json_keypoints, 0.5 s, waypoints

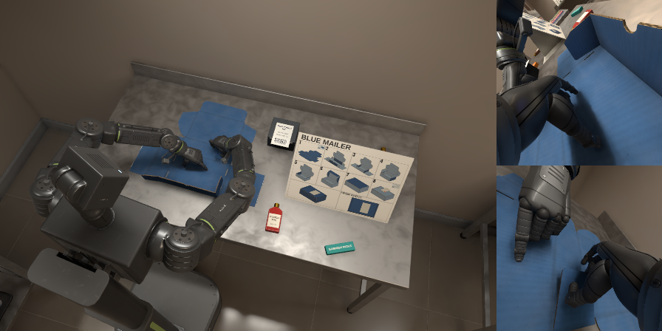R 613 -38 22, 0 17 -99, 39 91 16, 25, tips 15 14 90, 13 66 92, 5 36 62, -8 34 55, -18 33 50. L 513 20 11, 0 -1 -100, -19 98 -1, 61, tips 14 12 102, 13 -86 104, 5 -36 62, -9 -33 56, -18 -33 50. Base. Camera -162 -494 1444, 46 19 -87, 37 -93 0
{"right": {"points": [612.9, -58.8, 140.6, 604.0, -58.7, 18.9, 621.4, -18.1, 25.8], "thumb": [14.5, 13.7, 90.5], "index": [13.1, 65.6, 91.7], "middle": [5.1, 36.4, 62.4], "ring": [-8.1, 34.2, 55.2], "little": [-17.6, 33.2, 49.9]}, "left": {"points": [512.1, 21.4, 131.0, 504.9, 59.3, 10.5, 520.4, -19.9, 11.6], "thumb": [14.0, 12.2, 101.9], "index": [12.8, -86.2, 104.3], "middle": [5.5, -36.2, 62.4], "ring": [-8.6, -33.5, 55.9], "little": [-17.8, -32.8, 50.4]}, "base": [0.0, 0.0, 0.000]}

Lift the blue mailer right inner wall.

{"right": {"points": [615.6, -114.1, 195.8, 605.6, -107.6, 74.3, 623.4, -66.8, 83.5], "thumb": [13.8, 13.4, 90.5], "index": [13.3, 65.7, 91.9], "middle": [5.1, 36.3, 62.4], "little": [-17.9, 33.2, 49.4]}, "left": {"points": [511.4, 21.6, 117.5, 505.3, 53.1, -2.7, 517.7, -11.9, -2.2], "thumb": [11.0, 5.2, 102.9], "index": [14.1, -75.6, 106.6], "middle": [5.5, -36.2, 62.3], "ring": [-8.8, -33.6, 55.7], "little": [-18.4, -32.7, 50.7]}, "base": [0.0, -0.1, 0.000]}
